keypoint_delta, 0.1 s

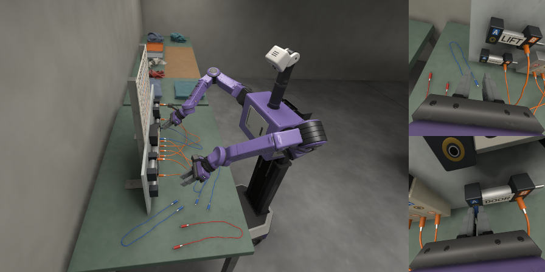R -193 853 1104, -73 68 -10, -13 0 99, 10. L -30 749 592, -74 67 -10, -13 0 99, 28. Base. Camera 954, 5 64 77, 100 -8 0

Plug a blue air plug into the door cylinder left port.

R491501499496499509499499489 L497501499501501500501501500
